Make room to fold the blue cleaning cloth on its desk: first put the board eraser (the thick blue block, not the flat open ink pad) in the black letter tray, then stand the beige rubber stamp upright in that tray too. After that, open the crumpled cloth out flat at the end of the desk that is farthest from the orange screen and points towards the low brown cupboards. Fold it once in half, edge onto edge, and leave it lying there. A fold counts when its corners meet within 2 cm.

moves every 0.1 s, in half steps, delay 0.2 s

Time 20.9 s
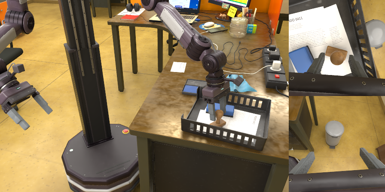C532 R413623418562572468475479405110e373569515 L567649448513598484427498432058e511553521

L495424530
L506432552503498501497
L523454573
L539484586505496502500
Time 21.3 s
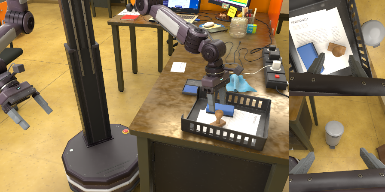C532 R413623418562572468475479405110e373569515 L566636452513598484427498432058e503562531

L546502594505496502500
L546506594505496502500
L546506594505496502496
L546506594505496502493
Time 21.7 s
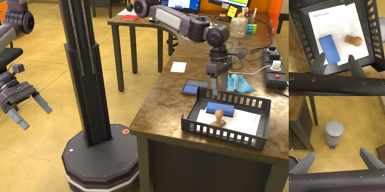C532 R413623418562572468475479405110e373569515 L575633471512598487429500430055e503565540

L544506594504496500500
L545504592504496500500
L544506592505496502500
L544506592505496502496
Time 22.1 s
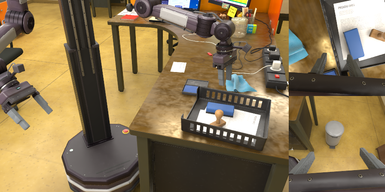C532 R413623418562572468475479405110e373569515 L585634491511599491431501428048e504566547

L544508592504496500500
L544506592504496500500
L534502568
L514500529
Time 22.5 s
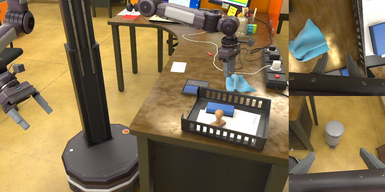C532 R413623418562572468475479405110e373569515 L595636511510599495433503426044e508566551

hold
hold
hold
hold
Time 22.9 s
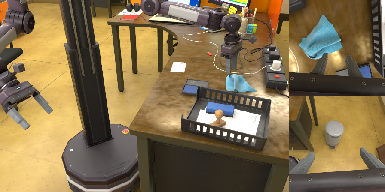C532 R413623418562572468475479405110e373569514 L598637517510599496434503425044e509566552

hold
hold
hold
L490534506506508504500
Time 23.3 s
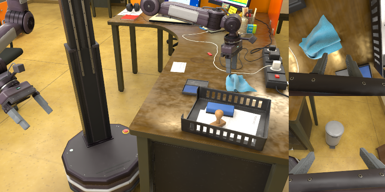C532 R413623418562572468475479405110e373569515 L598636517510599496434504425044e509566552

L484568513510514509500
L486578512508516510500
L490572508507514508500
L495560504
